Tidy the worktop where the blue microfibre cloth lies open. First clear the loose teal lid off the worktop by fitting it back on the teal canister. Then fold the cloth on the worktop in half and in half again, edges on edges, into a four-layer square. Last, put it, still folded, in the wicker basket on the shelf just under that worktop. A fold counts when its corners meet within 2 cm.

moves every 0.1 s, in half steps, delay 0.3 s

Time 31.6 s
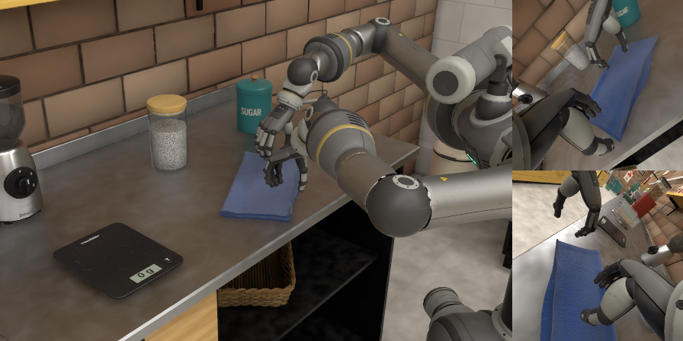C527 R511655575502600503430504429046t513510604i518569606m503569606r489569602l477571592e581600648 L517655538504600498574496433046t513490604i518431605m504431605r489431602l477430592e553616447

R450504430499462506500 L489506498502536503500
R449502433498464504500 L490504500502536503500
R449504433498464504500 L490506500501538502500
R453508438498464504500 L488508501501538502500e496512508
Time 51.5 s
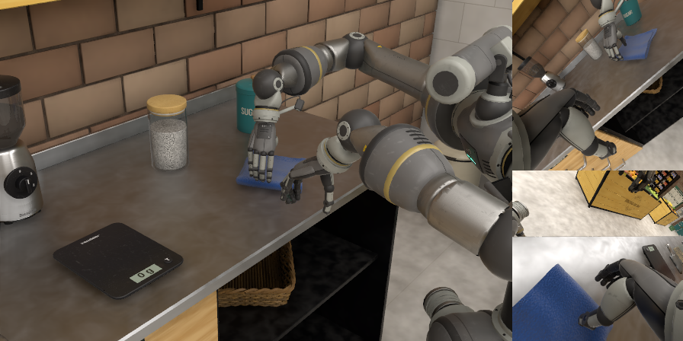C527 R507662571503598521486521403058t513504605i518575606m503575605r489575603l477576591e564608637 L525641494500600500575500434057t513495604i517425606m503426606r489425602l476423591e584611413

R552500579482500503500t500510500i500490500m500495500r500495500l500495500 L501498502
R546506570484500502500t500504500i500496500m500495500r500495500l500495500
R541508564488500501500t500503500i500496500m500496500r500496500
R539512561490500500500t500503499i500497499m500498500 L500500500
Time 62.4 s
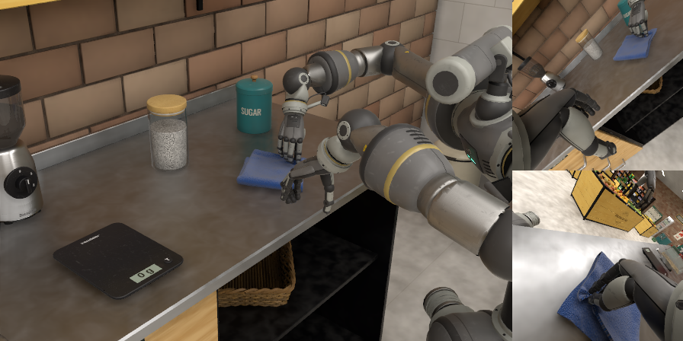C527 R525668598501600503486503401000t512533605i518545606m501542605r490538602l476540592e593618658 L525641494500600500575500434057t513495604i517425606m503426606r489425602l476423591e584611413

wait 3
R500500503t504530484i498483492m503494496r499504501l499503501
R501498504t501506497i500503500m502510501r498518502l497515503
R502498506t500478501i499521501m501523501r499532501l498528501
R502498506t500471500i499527500m500525500r500530499l501528499
R500498507t500470499i499521498m501518499r501518498l504516498
R499498506t500486499i500512498m501512499r501508498l502510498
R501498504l501505498
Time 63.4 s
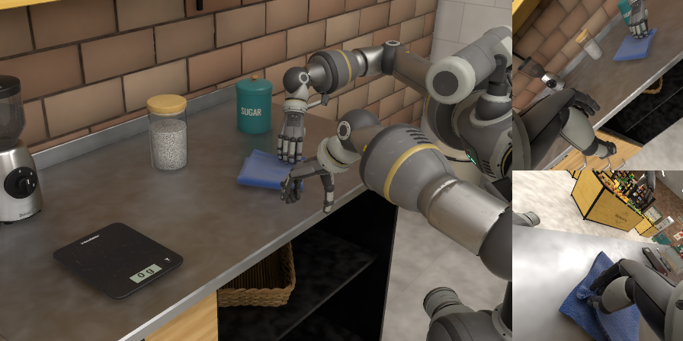C527 R525668599501600503486503401021t513524605i518557607m503559606r488562604l473561594e593618658 L525641494500600500575500434057t513495604i517425606m503426606r489425602l476423591e584611413

R501498504t500501500m500503500
R502496506t500501500
R501494504l500503499
R499478496
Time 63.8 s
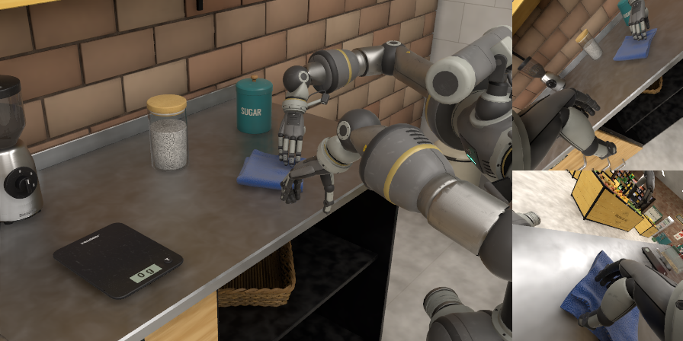C527 R525668600501600503486504401058t513503605i518574605m504574605r489575602l477574592e594618658 L525641494500600500575500434057t513495604i517425606m503426606r489425602l476423591e584611413

R494460482
R482462461504500499500e464484484
R467476445509502499500e441482473
R458490434513504498500
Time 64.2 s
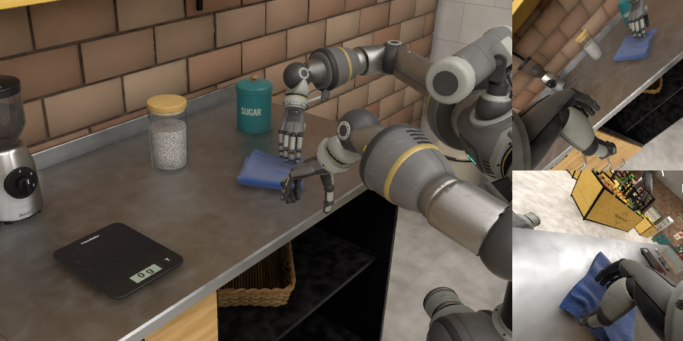C527 R525664600500600503486503401058t513504605i518574605m504574605r489575602l477575592e594618658 L525641494500600500575500434057t513495604i517425606m503426606r489425602l476423591e584611413

R455496431513504498500
R454496430513504498500
R455500431513504498500
R461512442512504499500
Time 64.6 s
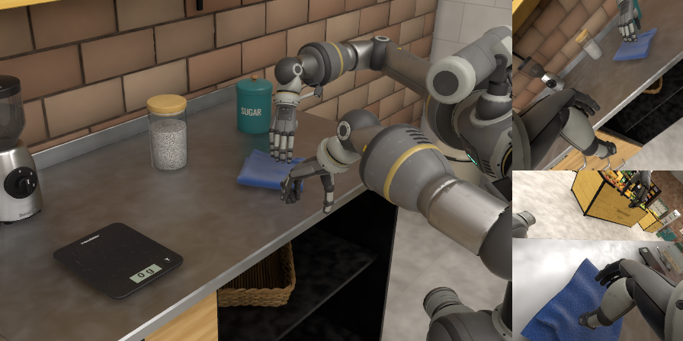C527 R518660588502599511484511402058t513504605i518574605m504574605r489575602l477575592e584614653 L525641494500600500575500434057t513495604i517425606m503426606r489425602l476423591e584611413

R470520455507504500500
R485514476
R497506492501500502500
hold
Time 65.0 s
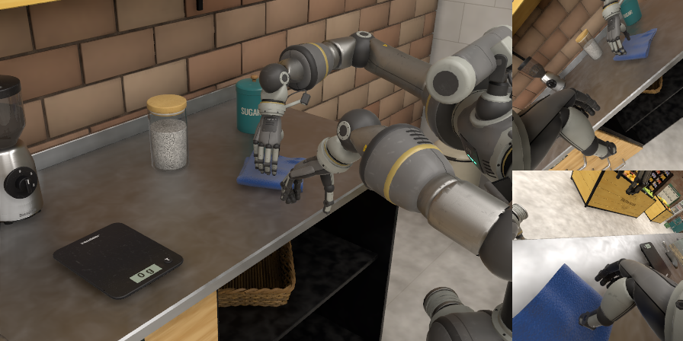C527 R509661575504598519482520404058t513504605i518574605m504574605r489575602l477575592e569608642 L525641494500600500575500434057t513495604i517425606m503426606r489425602l476423591e584611413

hold
R500522500t500502500i500498500m500498500r500498500l500499500
R502544499500502500500t500505500i500495500m500495500r500495500l500496500
R502550499i500495500r500495500l500497500
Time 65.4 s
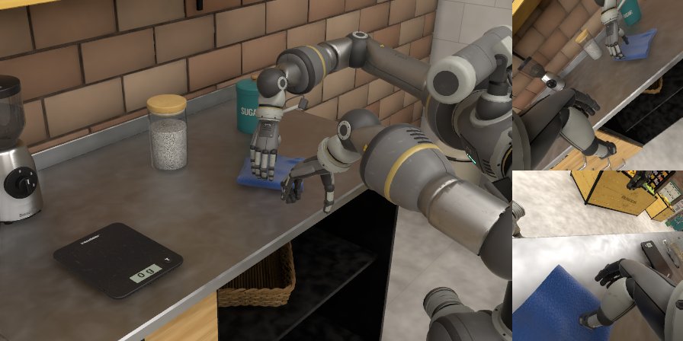C527 R508662573504598520481521404058t513504605i518574605m504574605r489575602l477575592e566608639 L525641494500600500575500434057t513495604i517425606m503426606r489425602l476423591e584611413

R499540498t500505500i500495500m500495500r500495500l499499499e494520499
R500522500t500504500i500495500m500495500r500495500l499502499
R500508500t500504500i500495500m500495500r500495500l499502498
Rt500504500i500495500m500495500r500495500l499506498
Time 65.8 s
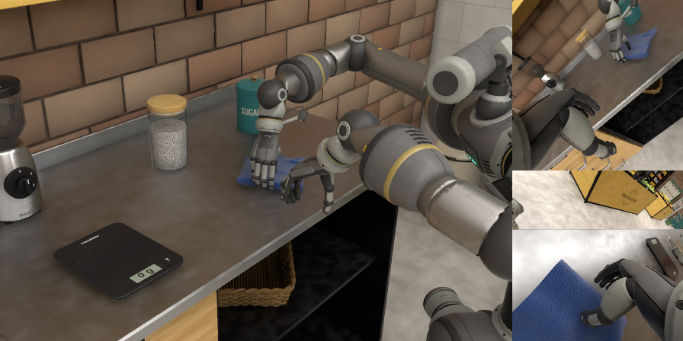C527 R509670573504598520480521404049t513508605i518570605m504570605r489570602l478569593e565610639 L525641494500600500575500434057t513495604i517425606m503426606r489425602l476423591e584611413

R500502500t500504500i500495500m500495500r500495500l499506498
Rt500505500i500495500m500495500r500495500
R500502500t500505500i500495500m500495500r500495500l500502500
Rt500505500i500495500m500495500r500495500
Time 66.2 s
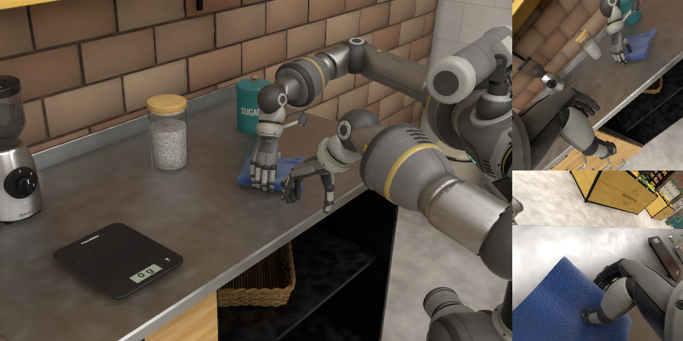C527 R509672573504598520480521404040t513511605i518563605m504564605r489564602l477572592e565612639 L525641494500600500575500434057t513495604i517425606m503426606r489425602l476423591e584611413

Rt500505500i500495500m500495500r500495500
R500502500t500506500i500495500m499494500r500495500
Ri500495500m499494500r500495500
Rt500506500i500495500m500494500r500495500
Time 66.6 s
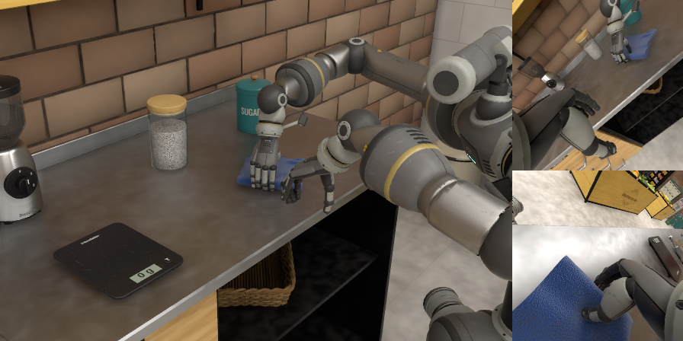C527 R509672573504598520480521404031t513514605i518557605m504557606r489558602l476576592e565612639 L525641494500600500575500434057t513495604i517425606m503426606r489425602l476423591e584611413

Rt500507500i500494500m500494500r500495500
R500504500t500508500i500494500m500494500r500495500
Rt500504499i500494499m500494499r500495500
Ri500493499m500493499r500495500
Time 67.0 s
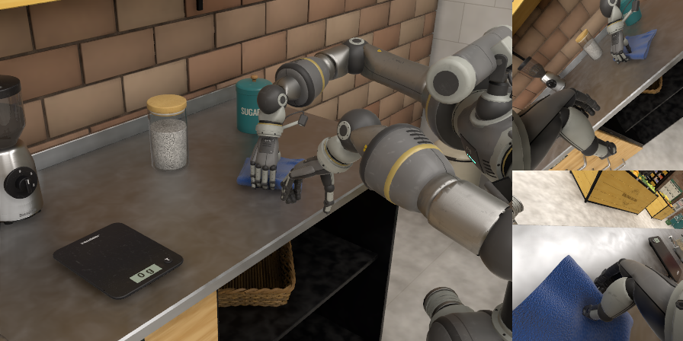C527 R509672573504598520480521404022t512516605i518551606m503550606r490551602l477575592e565612639 L525641494500600500575500434057t513495604i517425606m503426606r489425602l476423591e584611413

Ri500494499m500494499r500495500
Ri500495499m500494499r500494500
R500504500i500495499m500495500r500494500
hold
